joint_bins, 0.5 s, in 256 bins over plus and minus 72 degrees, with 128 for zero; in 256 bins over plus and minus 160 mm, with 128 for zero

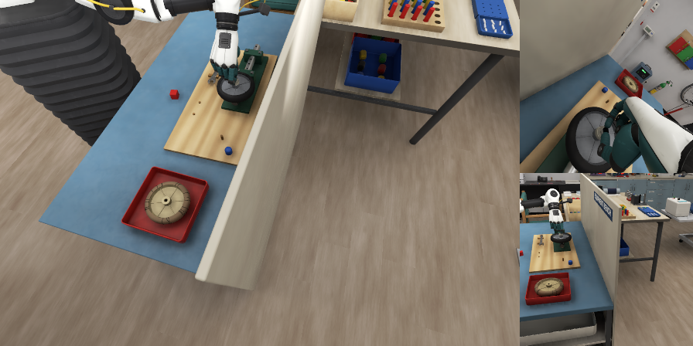R joints 54 11 39 -29 -102 104, 553 -445 116, 1 0 -100, -44 -90 0, 2, tips 18 34 106, 19 58 108, 7 45 63, -10 43 56, -22 42 51. Torso joints 360. Base. Camera 465 -1047 647, 12 44 -89, 96 -29 -2

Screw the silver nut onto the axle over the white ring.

95 137 187 148 152 51 21 128 127 128 128 132 128 128 127 132 128 128 130 128 128 130 128 128 128 128
